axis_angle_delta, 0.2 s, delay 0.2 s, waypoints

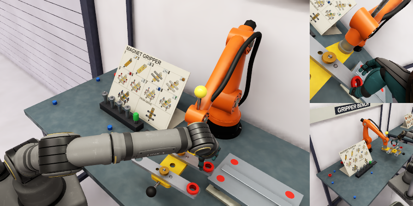R 533 -248 176, 0 0 -100, 95 30 -1, 46, tips 13 10 105, 18 69 106, 3 69 106. Base. Camera 123 -597 782, 42 68 -60, 86 -52 1

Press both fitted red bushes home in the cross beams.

position: -0.5 1.3 1.2; rotation: 0.00 0.00 -1.00 9.8; gripper: 4.7; thumb: 0.0 0.0 0.0; index: 0.0 0.0 0.0; middle: 0.0 0.0 0.0
base: 0.0 0.0 0.0
